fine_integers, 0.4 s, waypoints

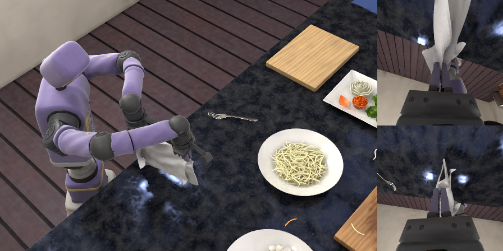R 443 -213 186, 8 12 -99, -58 -80 -14, 2. L 295 -106 186, 8 11 -99, -57 -81 -14, 3. Camera 503 -1168 1440, -3 66 -75, 100 -3 -6
44340,-21303,18627,-28617,9208,-596,244,29465,-10648,18625,-28669,9096,-602,270

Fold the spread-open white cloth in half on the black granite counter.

44368,-21336,18859,-28936,9166,-2448,0,29708,-10803,16895,-28984,9050,-2475,0
